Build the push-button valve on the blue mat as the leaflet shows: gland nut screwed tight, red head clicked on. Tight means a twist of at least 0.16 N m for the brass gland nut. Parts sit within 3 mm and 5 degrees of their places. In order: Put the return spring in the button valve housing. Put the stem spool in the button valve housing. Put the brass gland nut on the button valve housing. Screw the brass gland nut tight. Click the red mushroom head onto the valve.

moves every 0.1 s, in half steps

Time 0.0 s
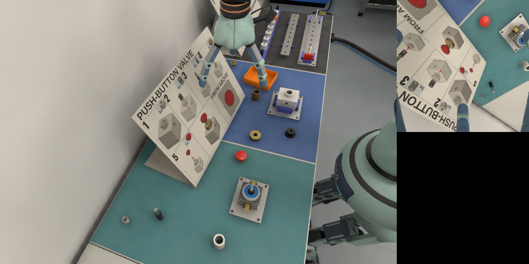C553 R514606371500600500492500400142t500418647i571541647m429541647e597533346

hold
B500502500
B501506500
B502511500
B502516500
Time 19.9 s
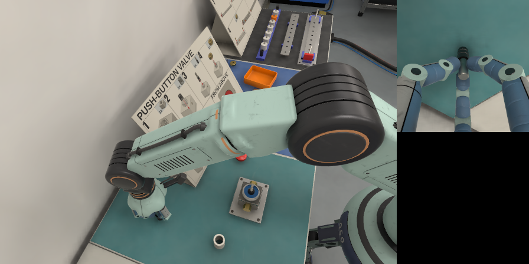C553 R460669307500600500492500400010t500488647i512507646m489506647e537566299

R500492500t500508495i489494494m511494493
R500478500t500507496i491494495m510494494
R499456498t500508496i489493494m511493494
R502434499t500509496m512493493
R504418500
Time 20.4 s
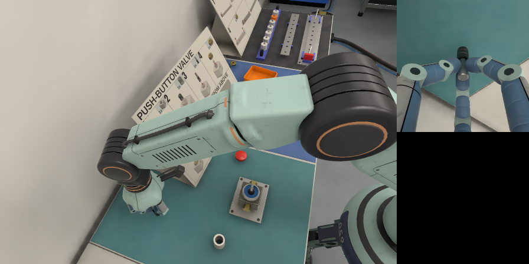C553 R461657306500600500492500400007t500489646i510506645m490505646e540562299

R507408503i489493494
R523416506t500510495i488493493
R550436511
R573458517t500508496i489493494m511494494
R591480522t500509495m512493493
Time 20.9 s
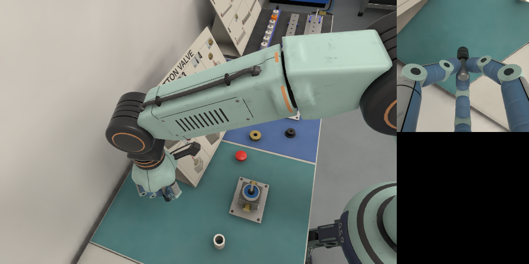C553 R473639309499600500492500400007t500489646i510506646m490505646e553550299

R597494528t500510495i487492492m513492492
R596498538t500511494i486491491m515492491
R592500547t500512494i485491491m515491491
R592500557
R585500562
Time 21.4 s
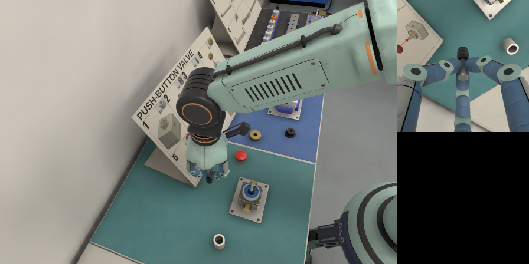C553 R500639322499600500492500400006t500489646i510506646m491505646e573538300

R580500569
R574500578t500511494i487491491m514492491
R571500585
R564500585t500510495i487492492m513492492
R561498587
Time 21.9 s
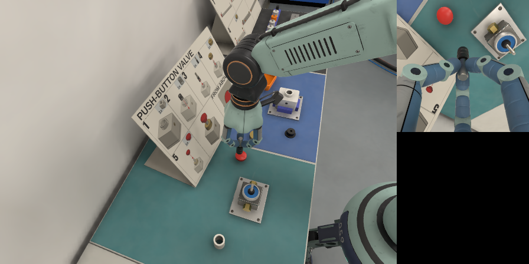C553 R520639344499600499492499400006t500489646i510506645m491505646e583534302

R562498589
R565498589
R565500589
R563500590
R563500590
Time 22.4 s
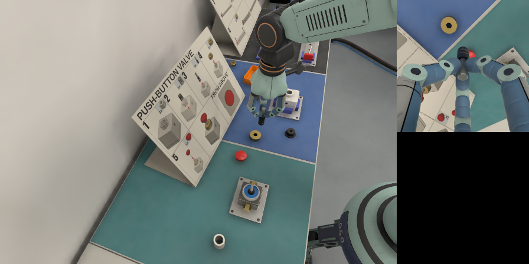C553 R538639368499600499492499400006t500489646i510506645m490505646e585534307

R562500589
R563500590
R562500589i488492493
R561502587
R562502589
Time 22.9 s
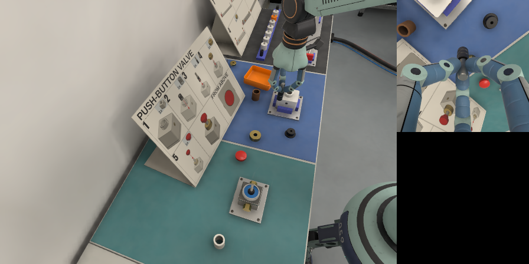C553 R555639392499600499492499400006t500489646i510506646m491505646e585537319

R560502585
R552502573
R540500558m512493493
R526500536
R516500521t500508496i491493494m510494494
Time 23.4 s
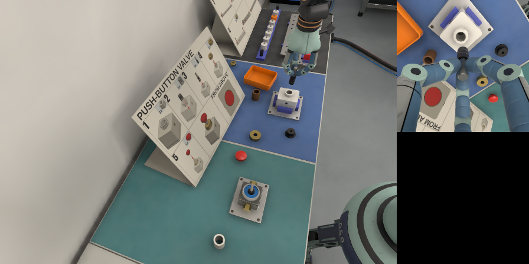C553 R567639407500600499492499400007t500489646i510506646m491505646e587540330

R508500512t500506497i493494496m507495496
R504500507
R502500503i492494495
Rt500507496m508495495
hold
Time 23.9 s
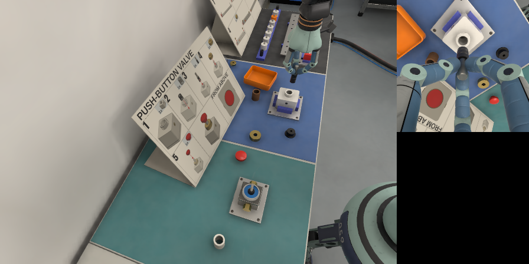C553 R568639408500600500492500400007t500488646i510505646m490505646e587541331

hold
R500518500t500509496i491493494m509494494
R499538498i490493494m510494494
R497544499t500510496i489493494m510493494
R498542501t500510495
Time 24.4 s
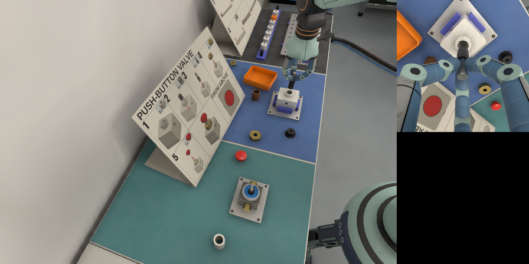C553 R567647408500600500492500400007t500488646i510505646m490505646e586542334

R500530500i490493494m510494494
R499516498
R499510498t500508496i491493494m509494495
R500510500
R501518502i492494495m508494495
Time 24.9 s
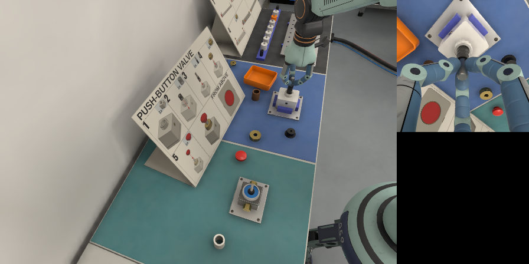C553 R567652408500600500492500400007t500488646i510505646m490505646e585544336

R502524499
R502528499
R500530500
R498526501
R500518500
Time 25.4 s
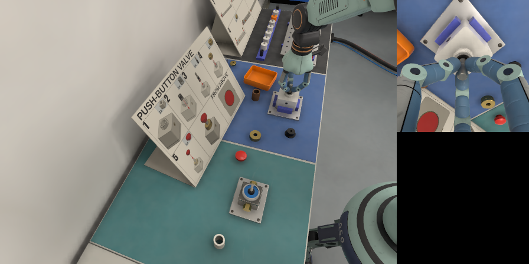C553 R567659408500600500492500400007t500488646i510505646m490505646e584546339

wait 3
Rt500506497i494495496m506496496
Rt500502499i498498499m502499499
Rt500499500i501501500m499500500
Rt500497500i503502500m497501500
Rt500495500i504502500m496502500
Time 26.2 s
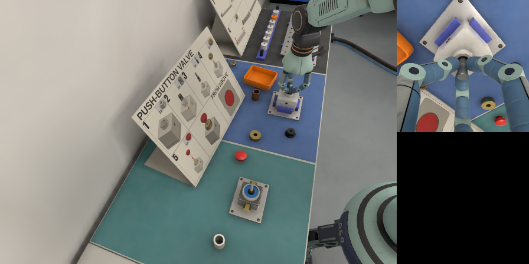C553 R568659408500600500492500400011t500486646i512506646m489505646e584546339

R500502500t500483500i515508500m485510500
Rt500476500i521512500m479513500
Rt500481500i517511501m482511501
hold
Ri504503500
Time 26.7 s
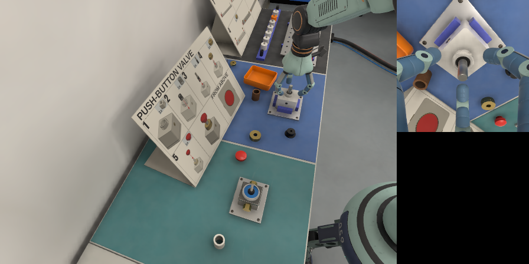C553 R568660408500600500492500400059t500462647i532519647m468518647e584546339

R500496500i502501500
R500480500m499501500
R499462498
R491442489
R480430477
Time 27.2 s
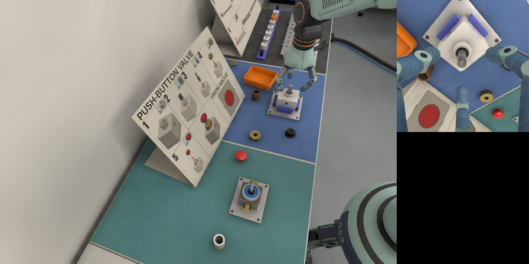C553 R567652407500600500492500400062t500461647i534519647m466519647e585543335

R463442457500502500500
R445462440
R435482428500502500500
R432498425498504501500
R433510422
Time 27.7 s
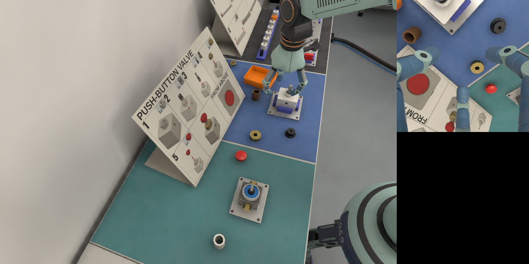C553 R552643391500600501490501401062t500461647i534519647m466519647e584538321

R434522424498502501500
R441542431
R454558447498502501500
R467558464498504501500
R483546480
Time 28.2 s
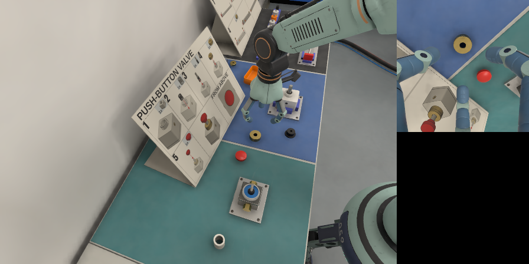C553 R537654374500600500487500401062t500461647i534519647m466519647e578539318

R493526493
R499508498500500500500
hold
hold
R498518501
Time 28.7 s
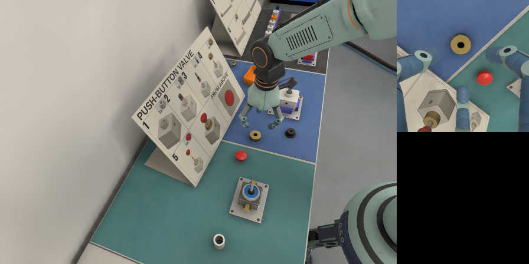C553 R536658373500600500487500401062t500461647i534519647m466519647e576540319

R498540504
R496560505
R498568504
R498562501
R500546500
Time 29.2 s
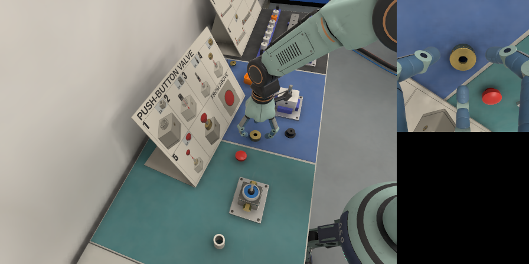C553 R536673374500600500487500401062t500461647i534519647m466519647e570546326

R500534500
R500524500
R500514500
hold
hold
hold
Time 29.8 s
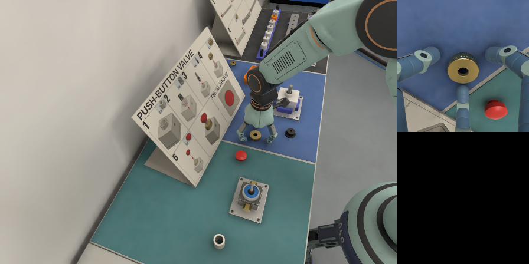C553 R536678374500600500487500401062t500461647i534519647m466519647e567548329

Rt500512500i490494500m511494500
hold
Rt500512500i489494500m511494500
Rt500503499i496498499m504497498
Rt500510497i488493495m513493495
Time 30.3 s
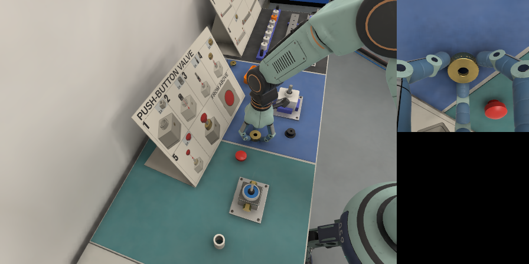C553 R536678374500600500487500401036t500474646i523513647m477513647e568548329

Rt500503499i496498498m505497498
Rt500510497i488493495m513493495
Rt500516493i480489490m520488490
R500492500t500518492i477487488m523487488
R502478499
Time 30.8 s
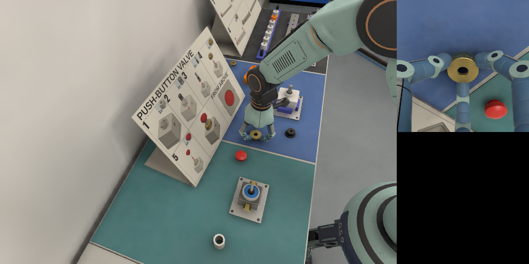C553 R536678374500600500487500401031t500476646i521512645m480511646e568548329

R502458499m522487488
R500436500i479488489
R498418501t500518492i478488488
R500404500
R503402505
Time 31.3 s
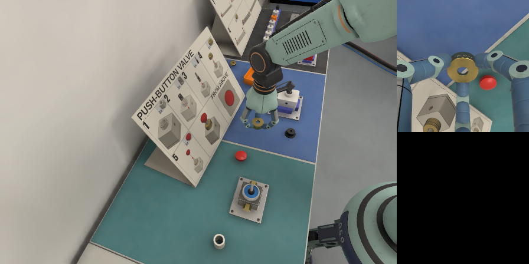C553 R536659374500600500487500401031t500476646i520512645m480511646e576540320

R511406514t500517492i479489489m521488488
R525422531
R543448548
R556472561
R565488572500502500500
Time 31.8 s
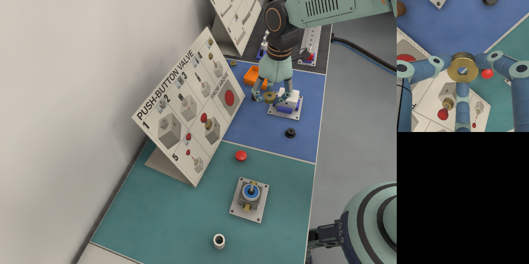C553 R545641384500600500487500401031t500477646i520512645m480511646e583537317

R568496575
R568500575
R563500569
R553500561
R539500546
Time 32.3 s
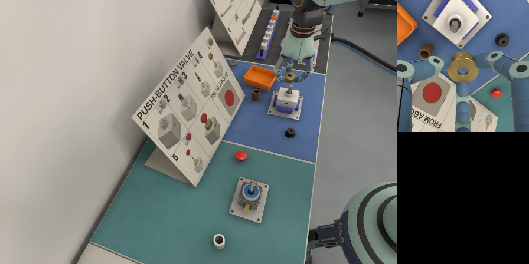C553 R563640404499600500486500401031t500477646i520512645m480511646e586540329

R527502530
R519500519
R511500510
R503500505
hold
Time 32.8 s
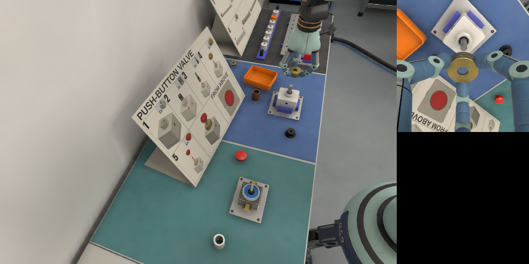C553 R567640409499600500486500401031t500477646i520512645m480511646e587541332

hold
hold
R502518499
R502538499
R502550499
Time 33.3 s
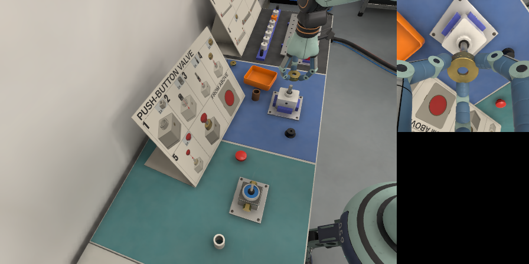C553 R568646409500600500486500401031t500477646i520512645m480511646e586542333

R503554498
R502540499
R501528497
R499516498
R498510501
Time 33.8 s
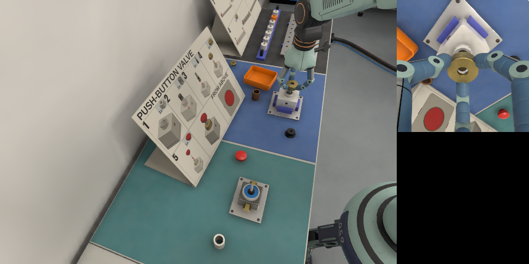C553 R568655408500600500486500401031t500477646i520512645m480511646e585545337

R498510501
R500512500
R500518500
R500522500
R500520500
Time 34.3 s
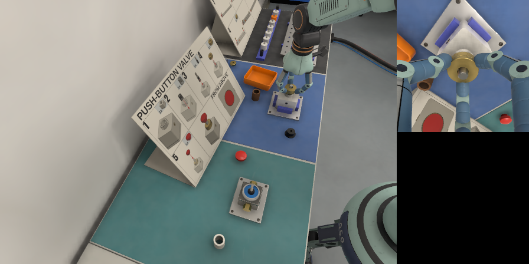C553 R568659409500600500486500401031t500477646i520512645m480511646e584546339

R500516500
R500514500
R500510500500508500500
R500506500500546500500
R500502500500584500500
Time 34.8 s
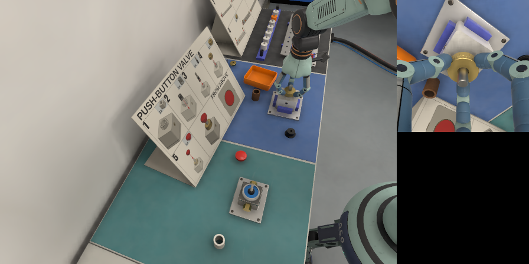C553 R568662408500600500463500407030t500477645i521512645m480512646e584547341

R502502499500602500500
R503502501500604500500
R501502502498608501500i479489490m521486488
R500502500498606501500
R502502499500606500500
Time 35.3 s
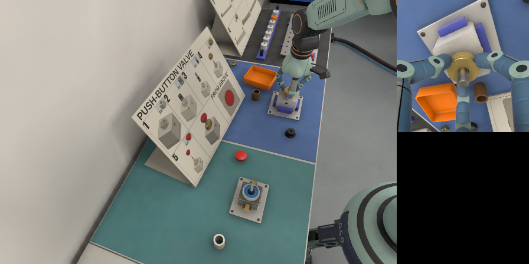C553 R568662408499600500402500482031t500477645i521512646m480512646e584547341

R502502499500604500500
R502502499498604501500
R503504501498606501500
R501504502500604500500
R500502500500606500500
